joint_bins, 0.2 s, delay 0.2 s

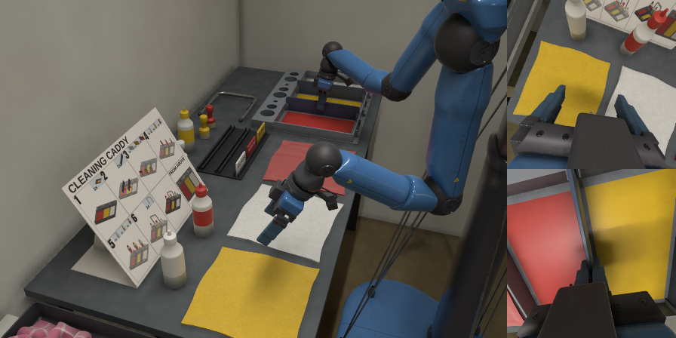R joints 39 19 80 4 -94 -38, 471 -509 866, 11 0 -99, 0 -100 0, 10. L joints 30 -11 132 11 -92 -18, 415 361 978, 50 7 -86, 14 -99 0, 94. Torso joints 740. Base. Camera 170 1178 1708, 27 -78 -56, -95 -33 0

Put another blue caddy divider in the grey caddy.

128 128 129 128 128 128 84 128 128 128 128 128 128 255 128 128 128 128
